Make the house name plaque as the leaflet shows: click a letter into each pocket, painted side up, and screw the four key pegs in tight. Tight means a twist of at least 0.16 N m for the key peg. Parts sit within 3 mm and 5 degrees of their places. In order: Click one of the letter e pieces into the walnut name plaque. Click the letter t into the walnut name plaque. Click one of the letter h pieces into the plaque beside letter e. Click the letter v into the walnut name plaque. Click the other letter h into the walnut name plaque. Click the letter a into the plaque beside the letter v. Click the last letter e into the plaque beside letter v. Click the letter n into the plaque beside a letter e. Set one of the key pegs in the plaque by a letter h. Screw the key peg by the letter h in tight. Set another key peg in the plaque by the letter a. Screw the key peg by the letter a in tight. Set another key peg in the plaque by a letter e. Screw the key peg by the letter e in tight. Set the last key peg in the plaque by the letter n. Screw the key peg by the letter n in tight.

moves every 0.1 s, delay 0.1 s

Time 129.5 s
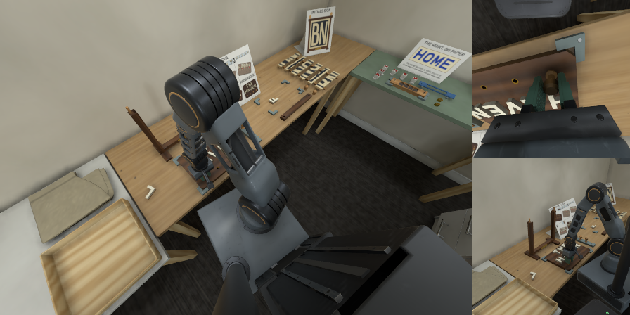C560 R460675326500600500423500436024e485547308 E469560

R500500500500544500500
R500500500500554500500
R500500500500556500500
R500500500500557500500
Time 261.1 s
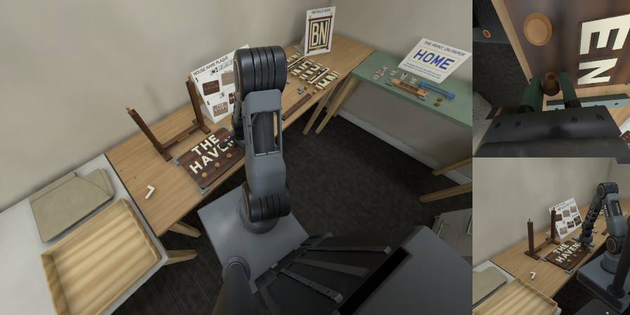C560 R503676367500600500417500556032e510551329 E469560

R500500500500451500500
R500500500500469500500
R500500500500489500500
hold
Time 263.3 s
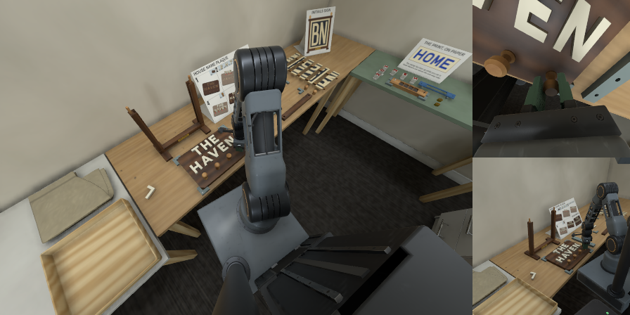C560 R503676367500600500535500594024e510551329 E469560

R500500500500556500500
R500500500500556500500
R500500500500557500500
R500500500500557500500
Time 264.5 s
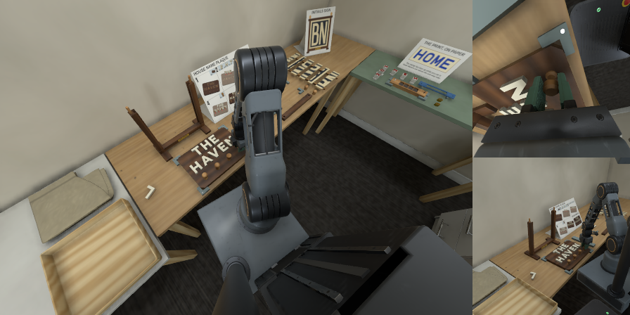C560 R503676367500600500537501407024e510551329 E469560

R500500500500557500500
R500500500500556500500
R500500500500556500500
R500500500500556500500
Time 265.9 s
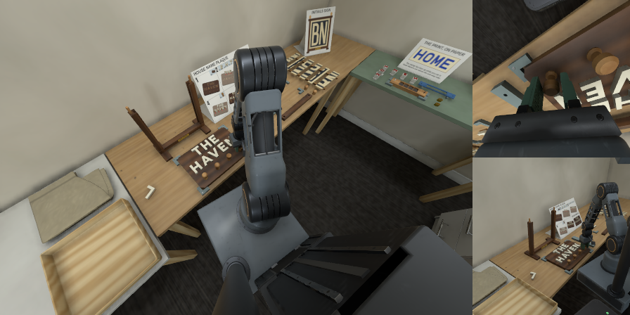C560 R503676367500600501409500458032e510551329 E469560

R500500500499448500500
R500500500499448500500
R500500500500448500500
R500499500500447500500
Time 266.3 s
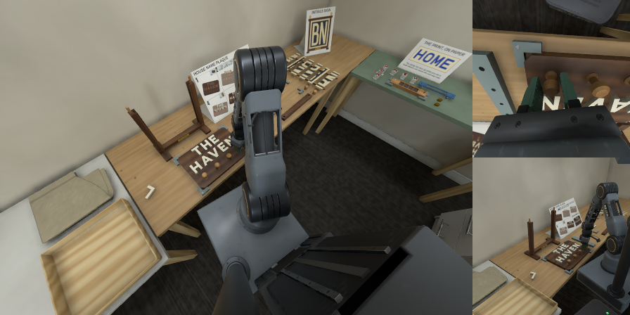C560 R503676367500600500455500411032e510551329 E469560

R500499500500447500500
R500500500500447500500
R500500500500448500500
R500500500500448500500
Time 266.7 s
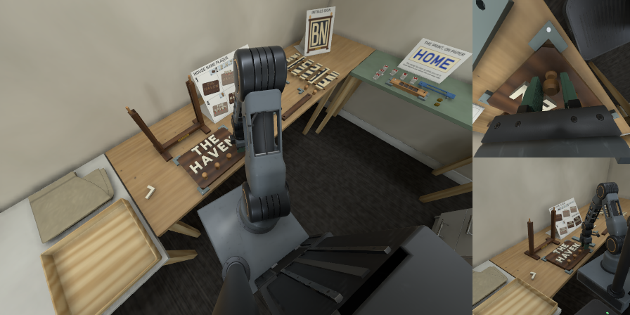C560 R503676367500600500531500405032e510551329 E469560

R500500500500447500500
R500500500499447500500
R500500500499448500500
R500500500500448500500
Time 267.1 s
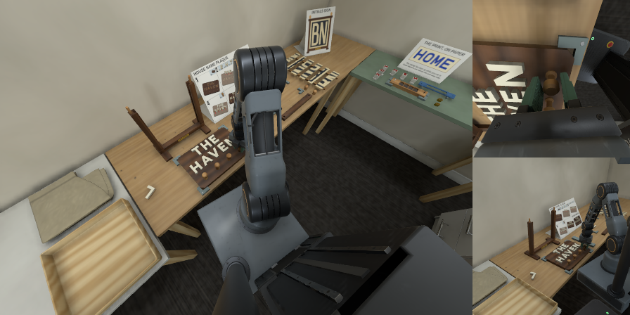C560 R503676367500600500593500463032e510551329 E469560

R500500500500447500500
R500500500500447500500
R500500500500447500500
R500500500500448500500
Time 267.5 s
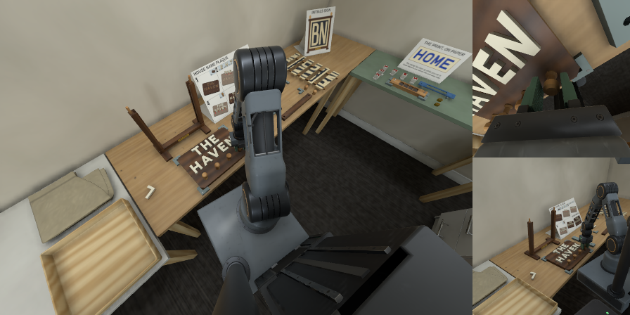C560 R503676367500600500592500539032e510551329 E469560

R500500500500448500500
R500500500499447500500
R501500500499447500500
R500500500500448500500
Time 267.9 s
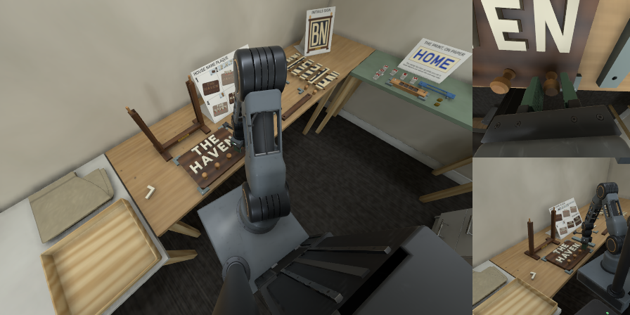C560 R503676367500600500537500593032e510551329 E469560

R500500500500448500500
R500500500500447500500
R500500500500447500500
R500500500500447500500
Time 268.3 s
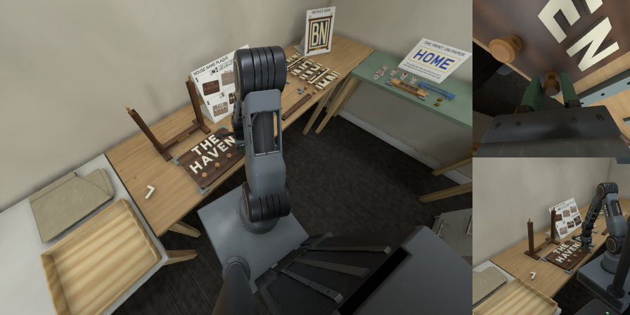C560 R503676367501600500461500592032e510551329 E469560

R500500500500447500500
R500500500500448500500
R500500500500448500500
R500500500500451500500
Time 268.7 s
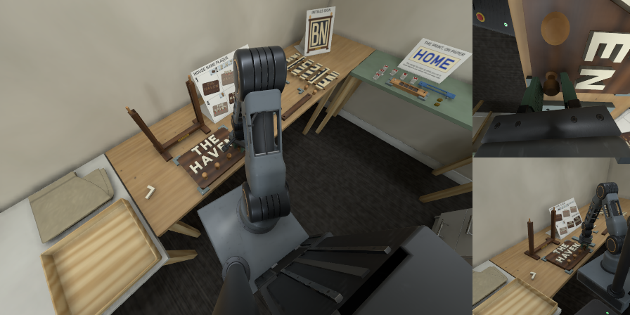C560 R503676367501600500412500547032e510551329 E469560

R500500500500469500500
hold
hold
R500500500500500500468
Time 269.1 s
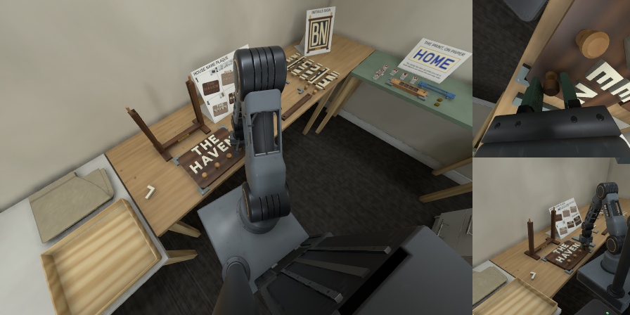C560 R503676367501600501400501502032e510551329 E469560

hold
hold
hold
hold
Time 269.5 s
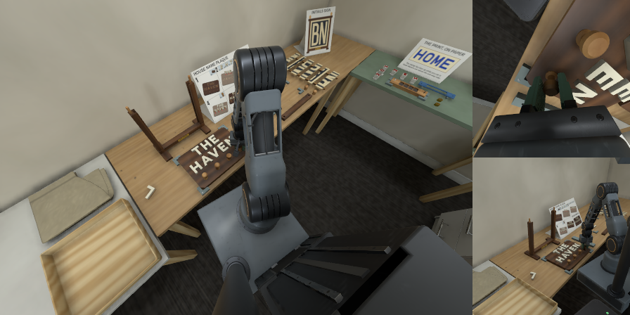C560 R503676367501600501400501501024e510551329 E469560

hold
R500500500500504500500
R500500500500523500500
R500500500500544500500
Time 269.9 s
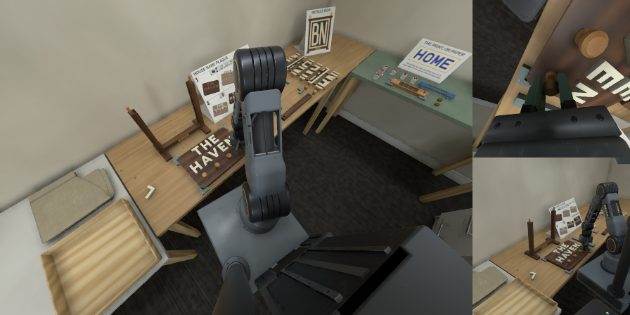C560 R503676367501600501401501515024e510551329 E469560

R500500500500555500500
R500500500500556500500
R500500500500556500500
R500500500500556500500
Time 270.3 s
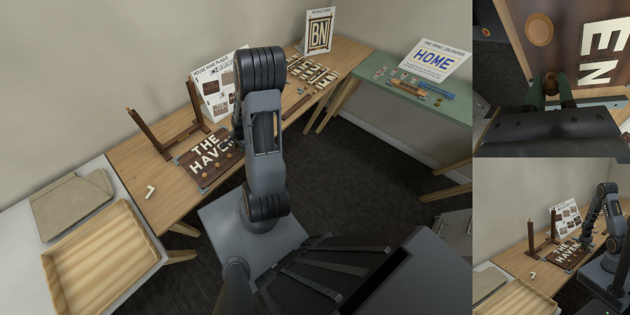C560 R503676367501600500444500583024e510551329 E469560

R500500500500557500500
R500500500500556500500
R500500500500556500500
R500500500500557500500
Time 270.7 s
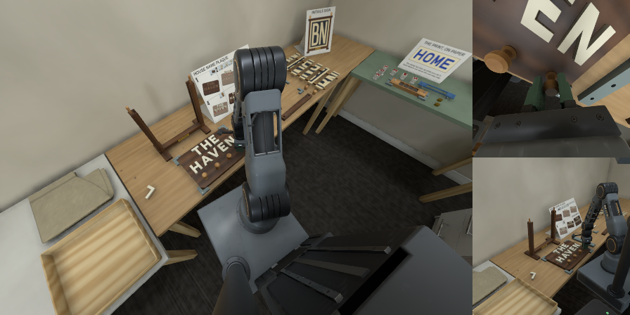C560 R503676367500600500513500599024e510551329 E469560

R500500500500557500500
R500500500500556500500
R500500500500556500500
R500500500500556500500
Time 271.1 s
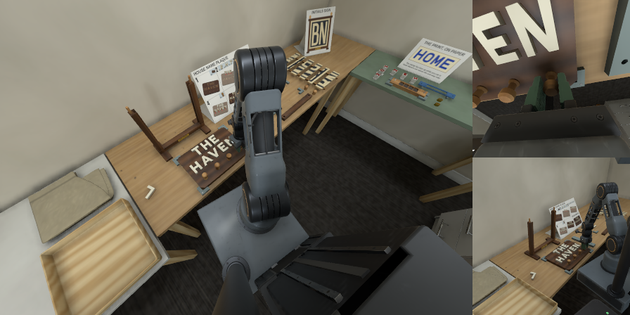C560 R503676367500600500583500556024e510551330 E469560

R500500500500557499500
R500500500500557499500
R500500500500556500500
R500500500500556500500
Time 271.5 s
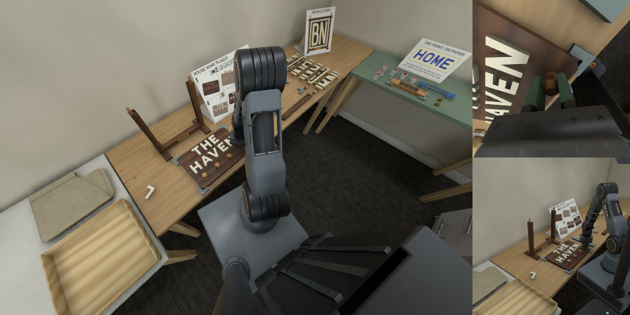C560 R503676367500600500594500466024e510551330 E469560

R500500500500556499500
R500500500500556499500
R500500500500556500500
R500500500500557500500
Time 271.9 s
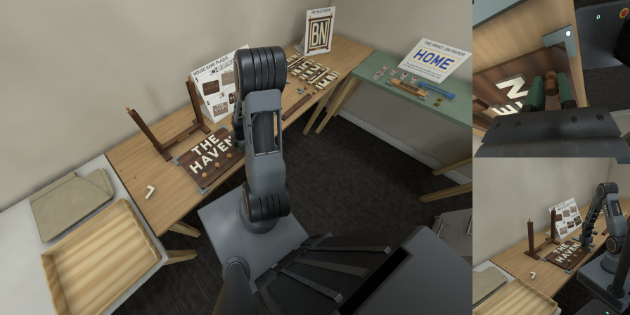C560 R503676367500600500538500408024e510551330 E469560

R500500500500557500500
R500500500500557500500
R500500500500556500500
R500500500500556500500
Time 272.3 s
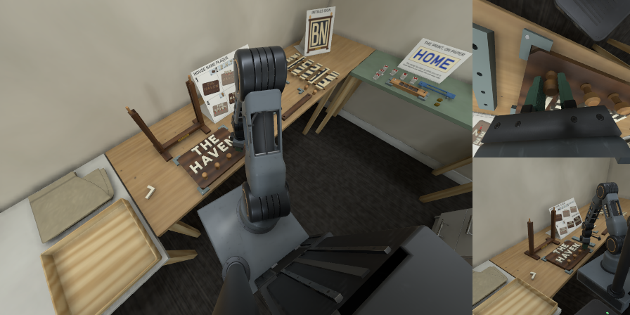C560 R503676367500600501466501406024e510551330 E469560

R500500500500556500500
R500500500500553500514
R500500500500534500507
hold
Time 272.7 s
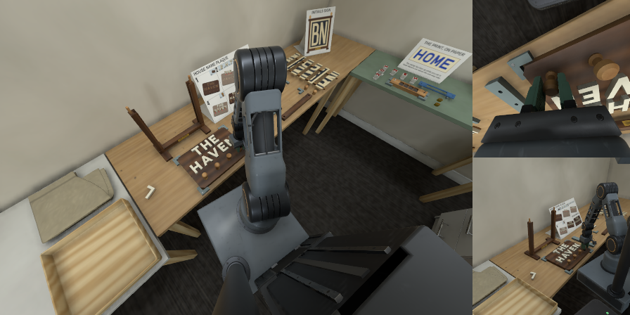C560 R503677367500600501409500459026e510551329 E469560

hold
hold
hold
R500500500500479500500
R500500500500458500500
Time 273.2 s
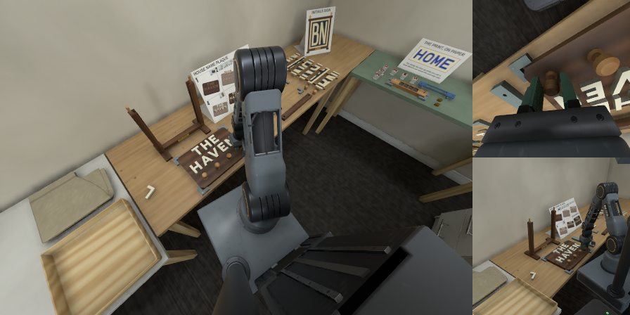C560 R503677367500600501413500450031e510551330 E469560

R500500500500450500500
R500500500500449500500
R500500500500449500500
R500500500500449500500
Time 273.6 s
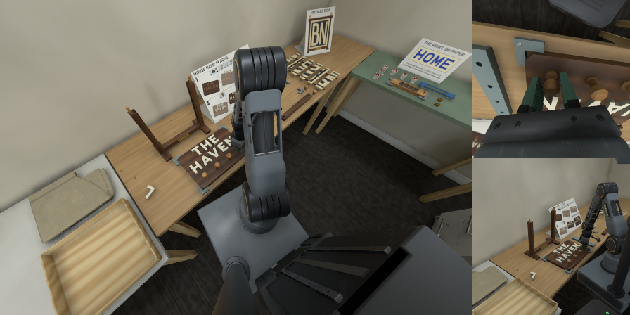C560 R503677367500600501470501404031e510551330 E469560

R500500500500449500500
R500500500499450500500
R500500500499450500500
R500500500500449500500
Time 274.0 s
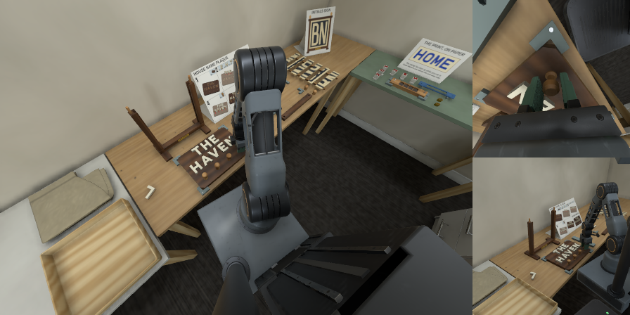C560 R503677367500600500544500410031e510551330 E469560

R500500500500449500500
R500500500500449500500
R500500500500449500500
R500500500500449500500
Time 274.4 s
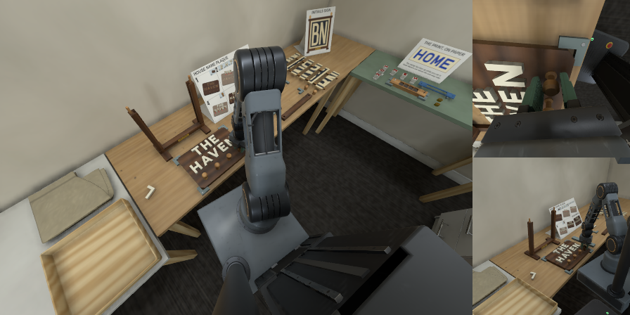C560 R503677367500600500590500456031e510551330 E469560

R500499500500449500500
R500500500500449500500
R500500500500449500500
R500500500500449500500
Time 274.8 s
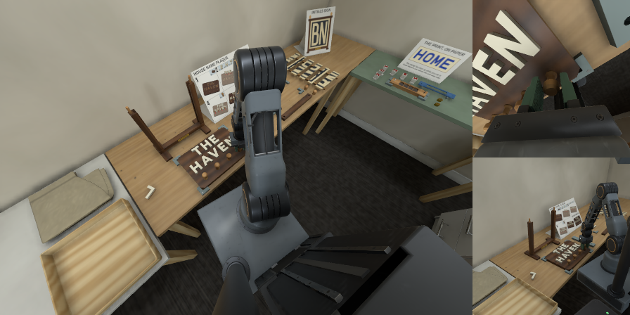C560 R503677367500600500596500530031e510551330 E469560

R500500500500449500500
R500500500500453500500
R500500500499471500500
R500500500500489500500
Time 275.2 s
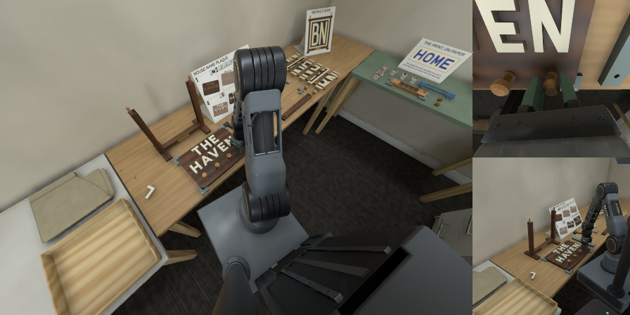C560 R503677367500600500552500585031e510551330 E469560

hold
R500500500500500500469
hold
hold
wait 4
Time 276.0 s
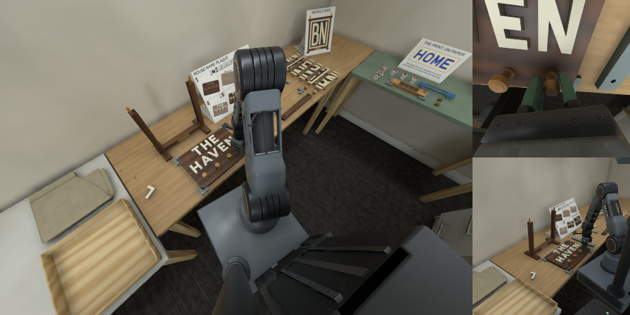C560 R503677367500600500550500586031e510551330 E469560

hold
hold
hold
R500500500500504500500
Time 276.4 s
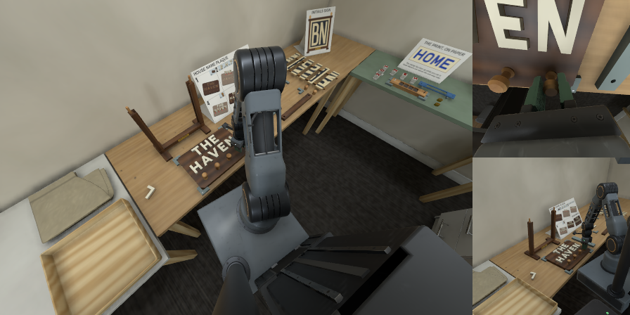C560 R503677367500600500551500586024e510551330 E469560

R500500500500522500500
R500500500500542500500
R500500500500552500500
R500500500500554500500
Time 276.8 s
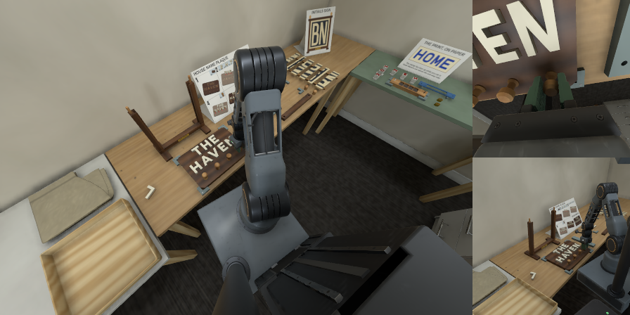C560 R503677367500600500587500550024e510551330 E469560

R500500500500554500500
R500500500500554500500
R500500500500554500500
R500500500500554500500
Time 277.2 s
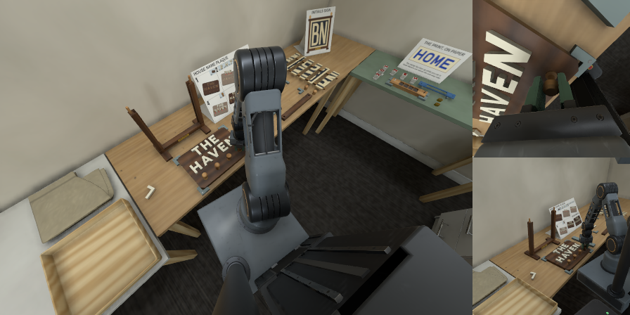C560 R503677367500600500596500472024e510551330 E469560

R500500500500554500500
R500500500500554500500
R500500500500554500500
R500500500500555500500
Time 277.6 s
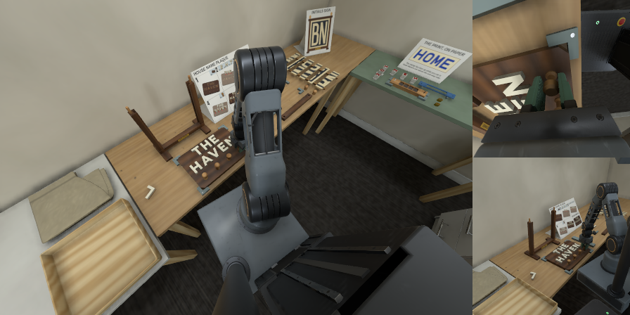C560 R503677367500600500548500413025e510551330 E469560

R500500500500556500500
R500500500500554500500
R500500500500548500500
R500500500500540500500
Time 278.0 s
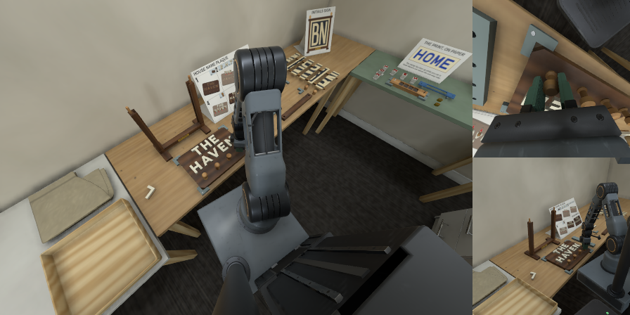C560 R503677367500600500474500403025e510551330 E469560

R500500500500524500500
hold
hold
hold
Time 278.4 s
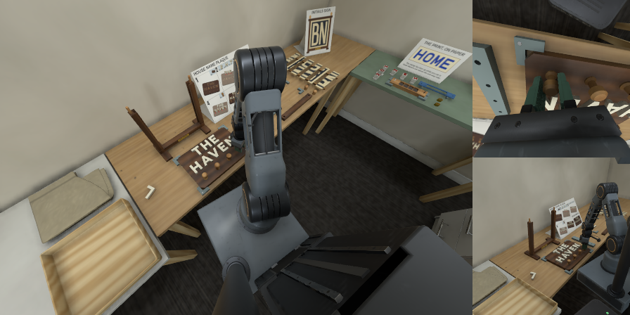C560 R503677367500600500456500410024e510551330 E469560

R500500500500501500515
R500500500500501500511
hold
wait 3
R500496500
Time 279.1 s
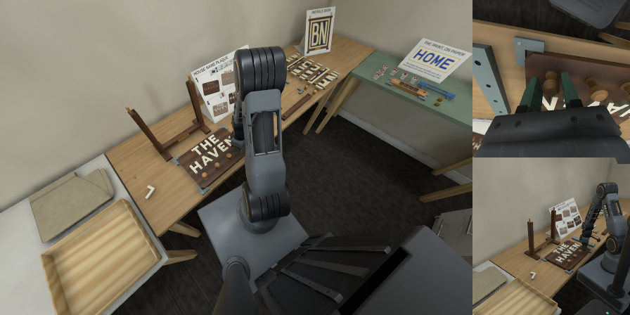C560 R503677367500600500455500411035e510551330 E469560

R500490500
R500478501504500500500
R500464503511500502500
R499454504518500503540
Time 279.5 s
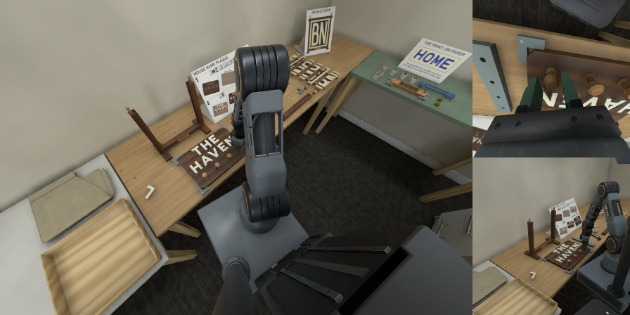C560 R503670367499600505455504411035e512545321 E469560

R499452505522501504540
R499459504520500504540
R500472503514500503540
R500485502507500501537
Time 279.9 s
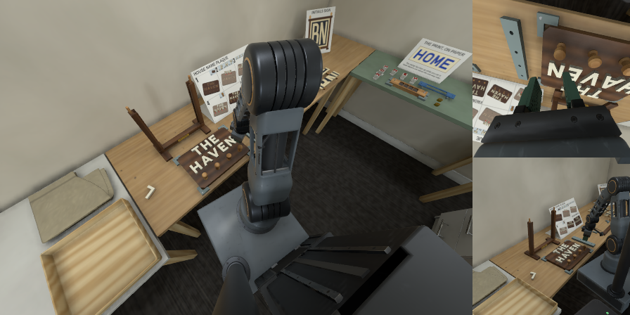C560 R502651369494594533454527415048e515537301 E469560

hold
R500499501501500500500
hold
hold
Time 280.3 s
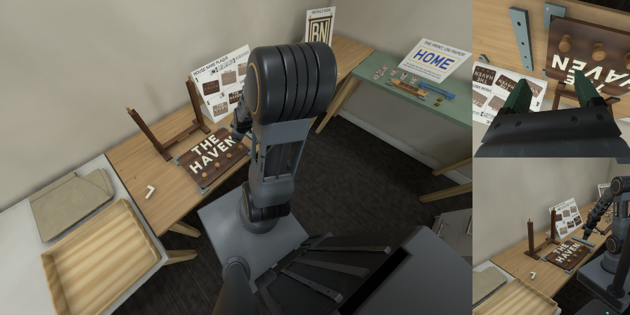C560 R502649369493593537454530417080e515536299 E469560

hold
hold
hold
hold
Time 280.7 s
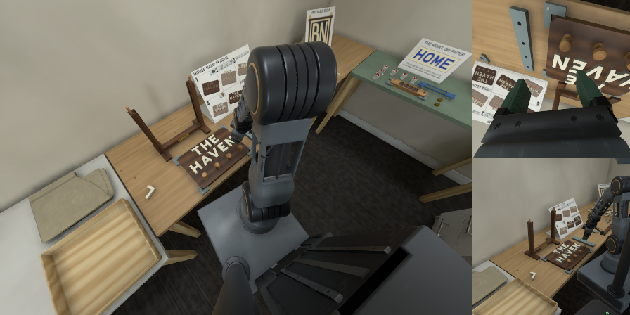C560 R502649369493593537453530417080e515536300 E469560

hold
hold
hold
hold
